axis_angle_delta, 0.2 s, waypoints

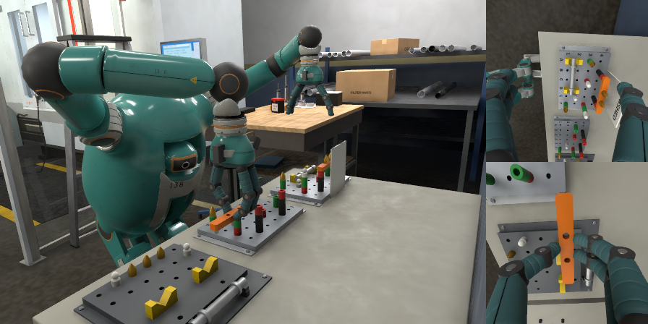R 534 -268 123, 1 -2 -100, 100 0 1, 14, tips 0 -16 145, 12 15 146, -12 14 147. L 417 333 226, 0 0 -100, 100 -1 0, 126, tips 0 75 145, 12 -74 147, -12 -74 147. Base. Camera 908 -757 390, -56 78 -27, 82 57 -4

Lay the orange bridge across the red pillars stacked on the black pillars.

right position: -0.8 5.1 1.0; rotation: 1.00 0.05 -0.05 0.2; gripper: 0.0; thumb: 0.0 0.8 -0.3; index: 0.0 -0.7 -0.2; middle: 0.0 -0.8 -0.3
left position: 0.0 0.0 0.1; rotation: -0.60 -0.77 0.20 0.1
base: 0.0 0.0 0.0
